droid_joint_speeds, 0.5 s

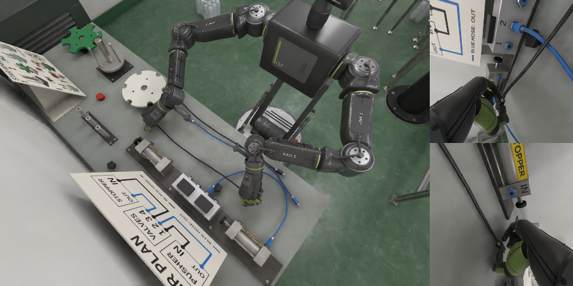R joints 73 50 -82 91 32 -75 35, 595 -364 4, 2 -55 -84, 100 5 0, 14, tips 17 26 106, 17 68 108, 6 43 74, -10 41 66, -21 39 60. L joints 86 30 -92 94 35 -100 48, 575 218 67, -1 65 -76, -100 -1 0, 3, tips 18 -34 106, 19 -58 108, 6 -45 62, -10 -43 55, -22 -42 50. Torso joints 329. Base. Camera 749 201 885, -28 -28 -92, -66 75 -3

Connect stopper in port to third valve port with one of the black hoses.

[-0.02, 0.00, 0.00, -0.01, -0.01, 0.01, 0.01, 0.93, 0.001, 0.010, 0.000, 0.002, -0.011, -0.001, 0.000, 0.000, 0.000, 0.000, 0.000, 0.000, 0.000, 0.000, 0.000, 0.00, 0.00, 0.00, 0.00, 0.00, 0.00, 0.00, 1.00, 0.000, 0.000, 0.000, 0.000, 0.000, 0.000, 0.000, 0.000, 0.000, 0.000, 0.000, 0.000, 0.000, 0.000, 0.000, 0.000, 0.000, 0.000, 0.000]
